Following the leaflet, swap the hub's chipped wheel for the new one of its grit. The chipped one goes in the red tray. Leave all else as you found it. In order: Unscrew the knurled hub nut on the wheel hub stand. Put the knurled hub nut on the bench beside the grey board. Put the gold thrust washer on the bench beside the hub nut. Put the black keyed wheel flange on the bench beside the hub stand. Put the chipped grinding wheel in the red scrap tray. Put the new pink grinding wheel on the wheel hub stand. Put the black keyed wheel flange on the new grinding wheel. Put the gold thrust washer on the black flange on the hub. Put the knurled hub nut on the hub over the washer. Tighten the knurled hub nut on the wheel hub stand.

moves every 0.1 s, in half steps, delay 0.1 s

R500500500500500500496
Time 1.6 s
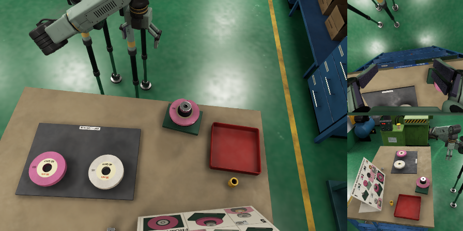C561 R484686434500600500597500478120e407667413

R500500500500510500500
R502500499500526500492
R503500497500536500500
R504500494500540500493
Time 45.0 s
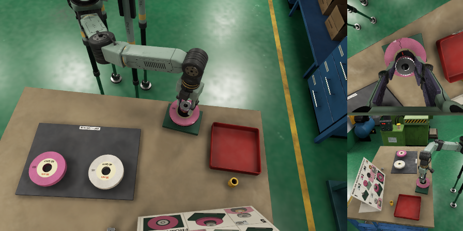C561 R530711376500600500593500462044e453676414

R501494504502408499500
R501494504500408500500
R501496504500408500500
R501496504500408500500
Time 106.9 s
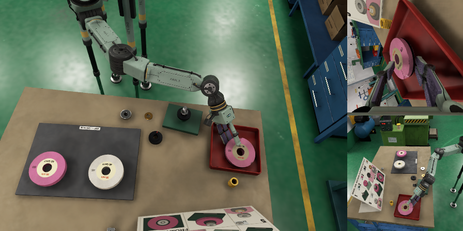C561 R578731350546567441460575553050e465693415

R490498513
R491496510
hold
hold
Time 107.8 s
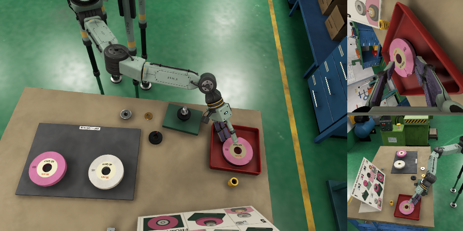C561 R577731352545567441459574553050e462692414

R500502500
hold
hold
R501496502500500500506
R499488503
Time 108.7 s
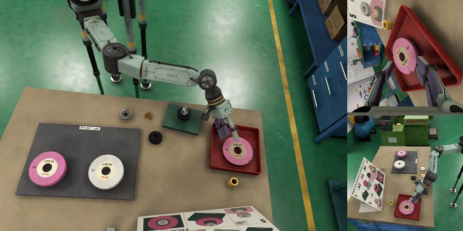C561 R575725354546566440460575552056e460689414

R479436519494502496500e468460495
R469432519489506494500e457452495
R460430518485508489500e448452492
R448432516482510486500e436458491
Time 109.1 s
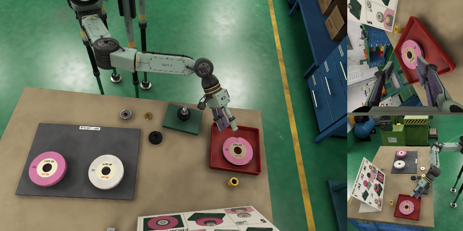C561 R569711358547558434466581547056e451680412

R440440512482512488500e437480486
R431448510483512489500e435498482
R423466502486514492500e439512481
R417480496490514495500e436512484
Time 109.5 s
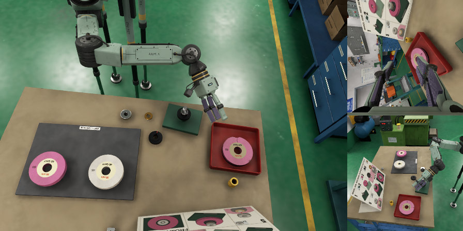C561 R555700360545546424476589539056e437678409

R410488494492514497500
R405494494492514497500
R405498494493514498500
R405500492493516498500e430490502
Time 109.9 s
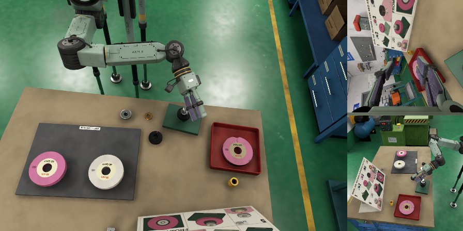C561 R536698359539540417482592536056e422678407

R406498490493516498500e431488505
R406496490493516498500e430490508
R406498490493514498500e431514503
R408498489495514498500e434534500
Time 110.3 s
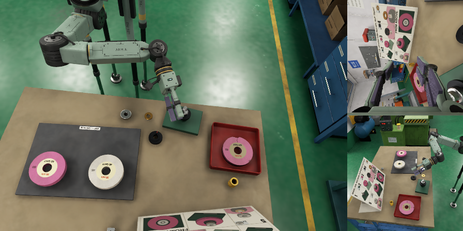C561 R516697358531535411487594532056e407677408

R407500487495516498500e433528505
R404502486492516497500e434512513
R404504486492516497500
R404506486493514498500
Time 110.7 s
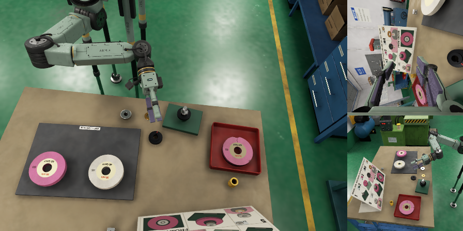C561 R496697355522529407493596529056e393681411

R407508487493514498500
R407512487493514498500e436506527
R410512490496512500500
R408512491496512500500
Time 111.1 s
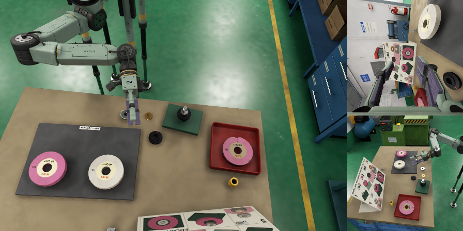C561 R477699353514525404496597525056e378683416

R407514487497512499500
R409516482498512501500
R410516484496512501500e439510541
R411516485496510500500e443506546
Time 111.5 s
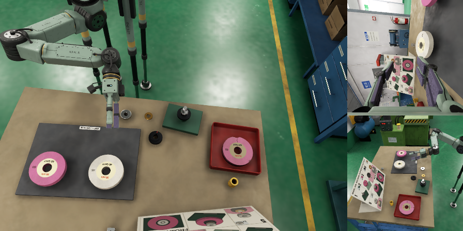C561 R458702350506523403498597523056e365687424

R406518485496512500500e443516546
R410520484496512500500e448520544
R414520482496510501500
R414520482498510501500
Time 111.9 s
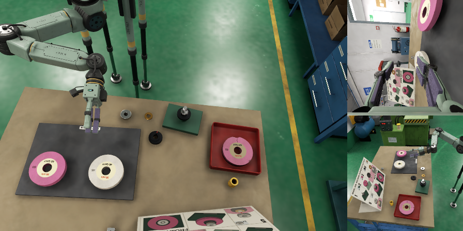C561 R439706347499519402500598519056e354690434

R412518483497512499500
R417520485496510500500e464518544
R426520486496510501500
R435520487498508501500
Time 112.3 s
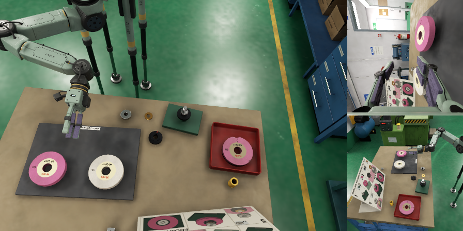C561 R422710344491517402501599517056e346694443

R444526489497508499500
R455530490497508499500
R469534491
R476534492e492516512
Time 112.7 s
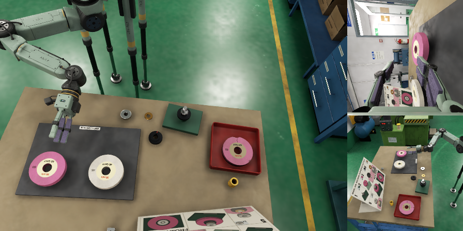C561 R412717341487516402502599516056e343700447

R483534494
R490532495
R495530498
R497526499
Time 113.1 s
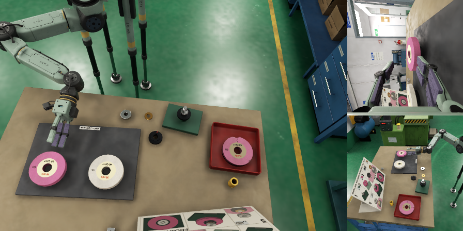C561 R409723340487516402502599516056e342704448

R497522497
R499520498
R499514498
R499508498
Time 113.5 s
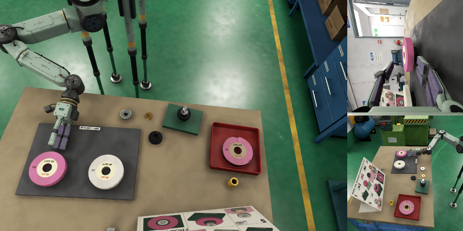C561 R409727340487516402502599516056e342707448

hold
hold
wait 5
R499500498
R499502496
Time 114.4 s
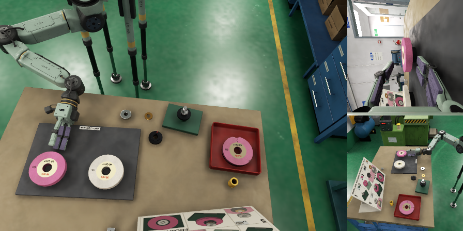C561 R409728340486516402502599516056e342707448

R498504490
R497504486
R497504482e503496492
R496504478e506496489
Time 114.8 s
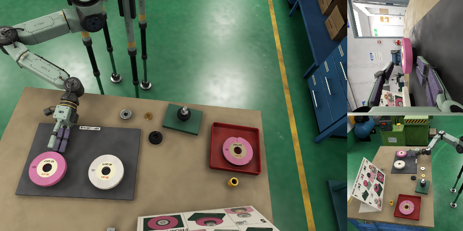C561 R408729337486516402502599516056e342707447

R497502475e508498488
R496502474
R498500477
R497500482
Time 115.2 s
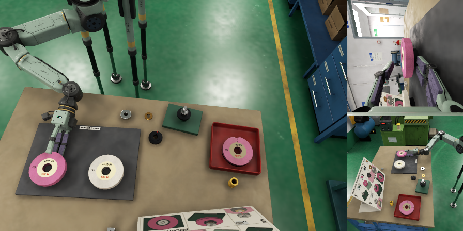C561 R408729332486516402502599516056e344707445

R499500486
R497500486
R498500490
hold
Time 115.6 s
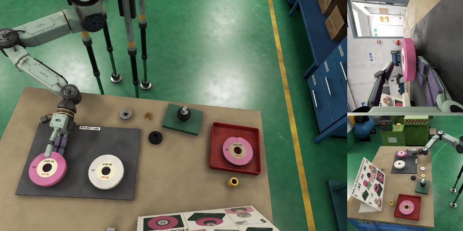C561 R407729329486516402502599516056e345707444

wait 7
R499498498500500500489
R501496497500500500460
R501498497500500500460
R500500500500500500460
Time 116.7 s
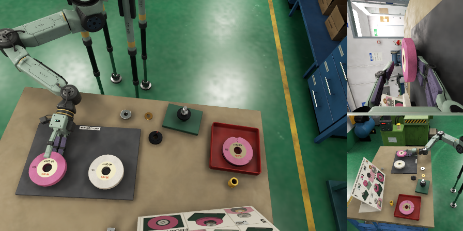C561 R407729328487516402502599516048e345707443

R499500498498500501460
R499498498498500501464
R500498500500500500500
hold
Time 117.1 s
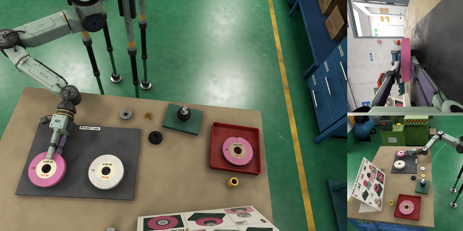C561 R407729328486516402502599515020e345707443

hold
hold
hold
hold
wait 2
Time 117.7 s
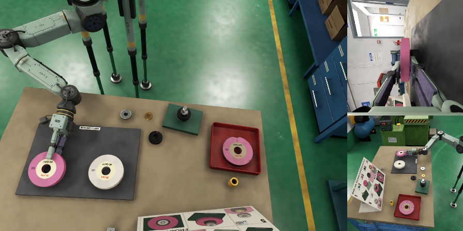C561 R407729328486516402502599516020e345707443

hold
hold
R501496502
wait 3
R498494501
R499492503
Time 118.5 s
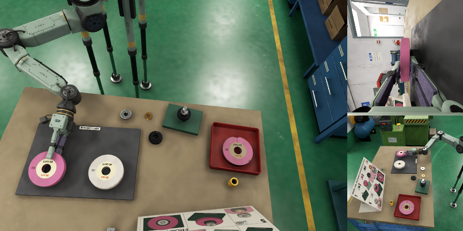C561 R407728328487517402502599516020e345707444

R501486502
R501480504496500501500
R501474502
R501468504496500500500e499484503
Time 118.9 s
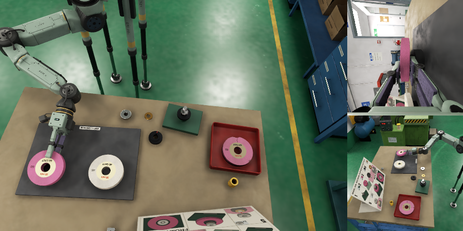C561 R407725329486516402502599516020e344705444

R503464503494500500500e502480499
R506462504
R511462506494500500500
R517460511494500500500
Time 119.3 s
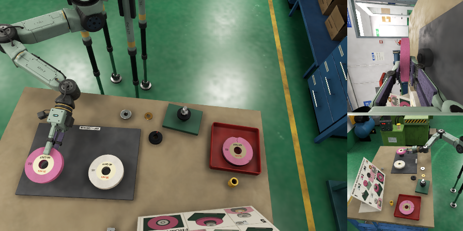C561 R408718330486514402502599514020e345701444

R527464513492496501500
R537468513492492501500
R550474517492490501500
R557480521494492500500e512490482
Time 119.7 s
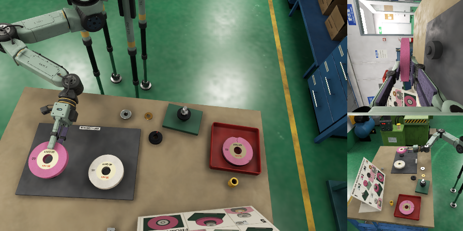C561 R416712333491510401501600510020e346699442

R565486524494490500500e520496475
R570488524494490500500e521498472
R570488526492490501500e520502473
R567486528492490501500e523506472
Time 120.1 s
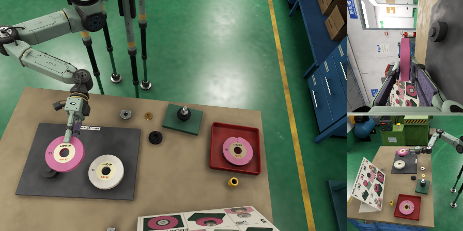C561 R430710338497506400500600506020e350698437

R565486528494490500500e518504476
R562488527494490500500e524504473
R561490525494490500500e526506473
R561488525491490499500e526502473
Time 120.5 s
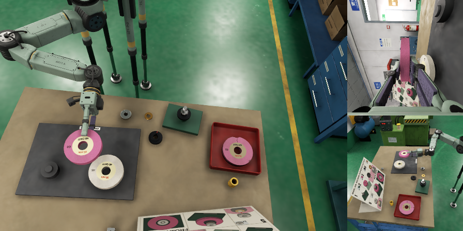C561 R442708343503503400500600503020e353699433

R565490528493490498500
R565492530496490500500
R564492531498490501500
R562494534497490499500
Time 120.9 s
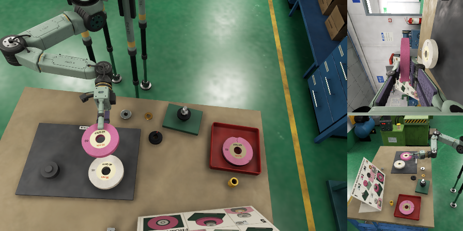C561 R457706349511501401500600501020e361699425

R564494533497490499500e538496470
R563494529496490500500
R562494534498490501500
R562494538498490501500
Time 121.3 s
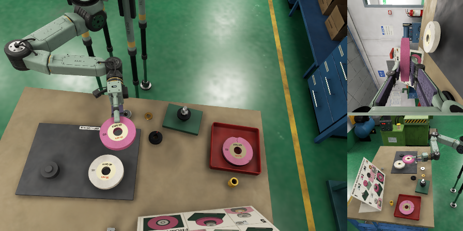C561 R470705356518500402500600500020e369699419

R562494538497490499500
R559496535497490499500e542498475
R559498535497490499500e544492476
R562498538498490501500
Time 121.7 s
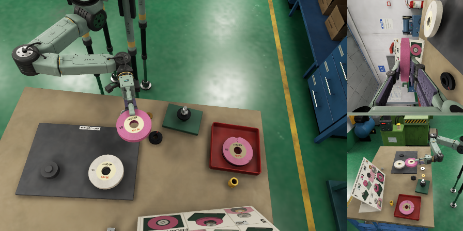C561 R483705364525500403500600500020e378698414

R561498536498490501500
R558496533497490499500
R558498533497490499500
R563498535497490499500
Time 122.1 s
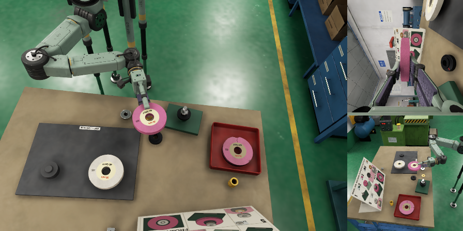C561 R495705371532500405500600500020e388699409

R559498535497490499500e554494483
R554498533497492499500
R551496532500492500500
R551498532500492500500
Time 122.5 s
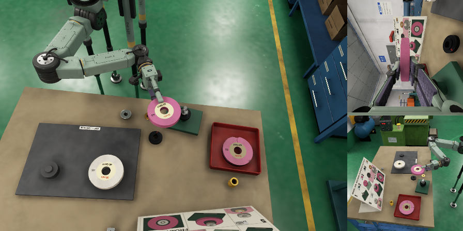C561 R507705378537500407500600500020e400698405

R548498529497492499500
R542500526497492499500
R540498525497494499500
R537498522497494499500
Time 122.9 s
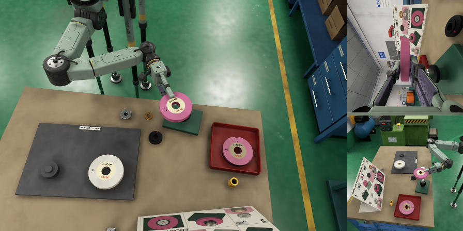C561 R517705384542500409500600500020e408699404

R533500519497494499500e533496498
R527500515
R522502513497496499500
R517508511
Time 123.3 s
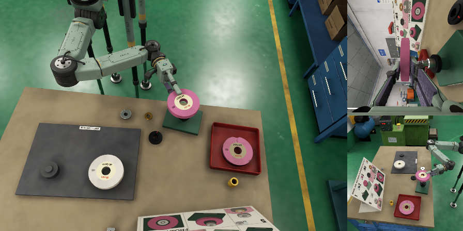C561 R523706387545500411500600500020e414699403

R511510506
R506510504
R503510501
R500508500
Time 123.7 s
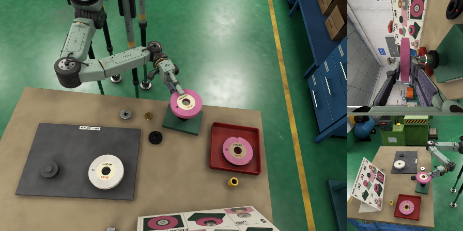C561 R525709388545500411500600500020e416701403

R500506500
hold
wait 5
R498500501
hold
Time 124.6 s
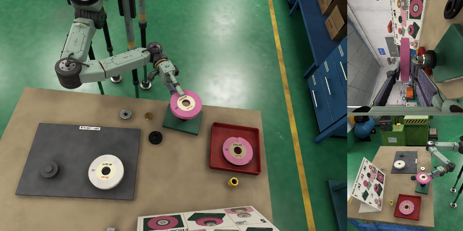C561 R525710388545500411500600500020e416702403

R500504500
R502506499
R502512499
R501514502
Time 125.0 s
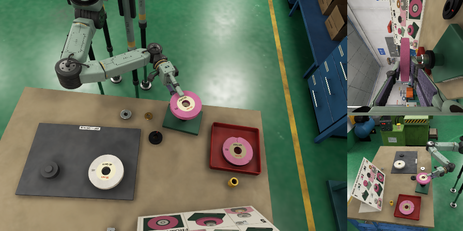C561 R525711388545500411500600500020e417703403

R501516502
R501518502
R500516500500500500500e497502499
R500516500e499502498
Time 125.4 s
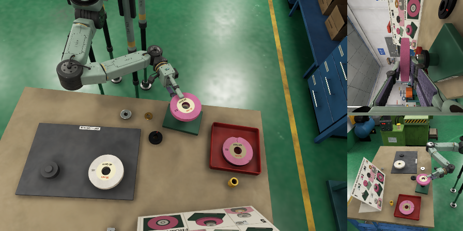C561 R525715388545500411500600499020e417704403

R500512500e500504500
R500508500e502500499
R500510500
hold
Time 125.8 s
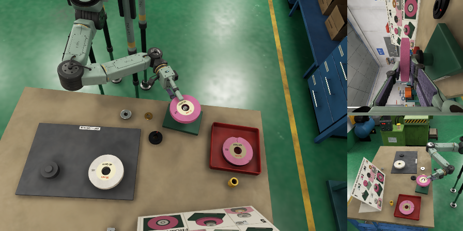C561 R525718388545500411500600500020e417705403

R499502503
hold
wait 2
R500500500
R500502500
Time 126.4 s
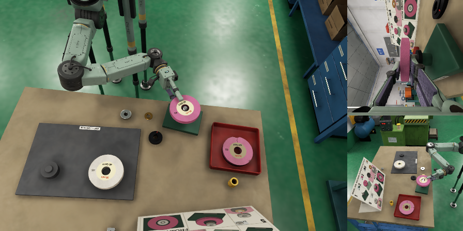C561 R525719388545500411500600500020e417705403

R500506500
R500510500
R500512500
R500510500
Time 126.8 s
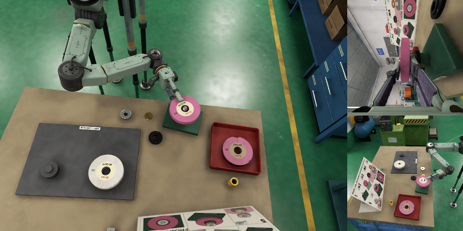C561 R525721388545500411500600500020e417707403

R500510500
R498512501
R498512501
R500508500
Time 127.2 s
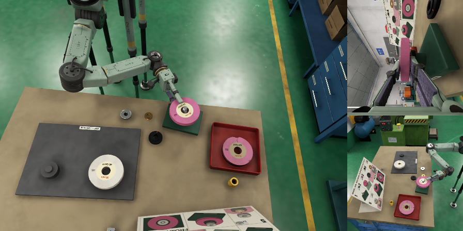C561 R525724388545500411500600500020e417708403

R500504500
R500502500
hold
hold
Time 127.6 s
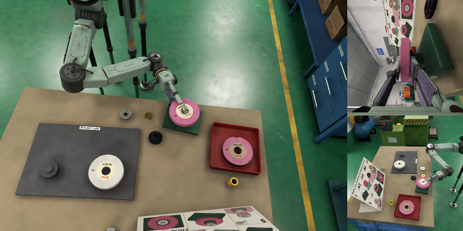C561 R525725388545500411500600500020e418709403

hold
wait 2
R500500500500500500520
R500498500
hold
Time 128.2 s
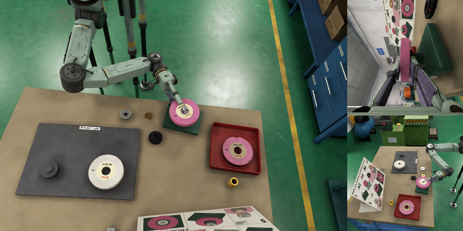C561 R525725388545499411500600500024e418709403

hold
R500500500
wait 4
R500502500
hold
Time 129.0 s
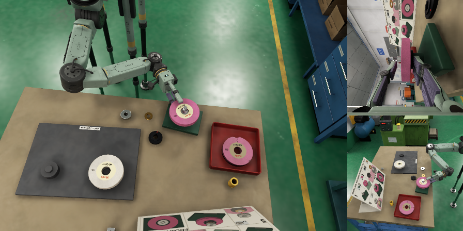C561 R525725388545500411500600500040e418709403

hold
hold
R497500503
R493500509
R490500519
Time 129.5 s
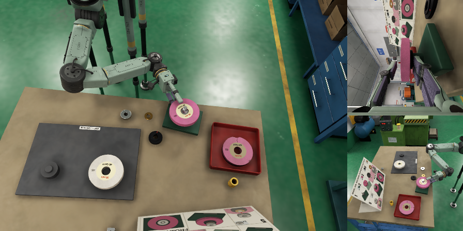C561 R525725388545500411500600500040e417709403

R487500527
R482500537e502500499
R477496541503500501532e502492499
R480482531510500505500e496486500
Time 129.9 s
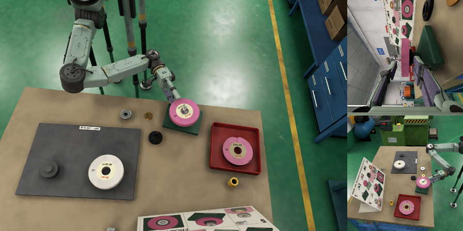C561 R521725395546500411500600500040e417709403

R487464516519500510500e487484499
R490450502527500513500
R490448495530500516500
R487454490530502516500
